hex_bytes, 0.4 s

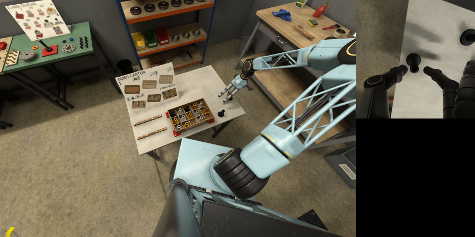R 457 812 618, -6 100 -3, -85 -7 -53, 40, tips 0 -33 175, 30 123 159, 0 30 178, -30 125 157. Base. Head 13 65. Camera 886, 0 90 43, 100 0 0

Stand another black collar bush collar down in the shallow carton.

80F7F380E800800800C2B8008288018008008008007D8801800800800800800800800800
